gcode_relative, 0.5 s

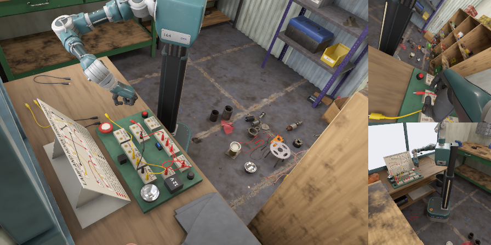R 391 -125 911, 9 3 -100, -50 87 -1, 9, tips 18 30 107, 18 64 108, 6 43 74, -10 40 66, -21 39 60. Base. Camera 1211 182 1791, -67 -3 -74, -19 97 14

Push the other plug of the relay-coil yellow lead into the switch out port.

G91 G1 X-7.5 Y-76.9 Z-45.4 A-5.2 B9.2 C8.4 S9.1
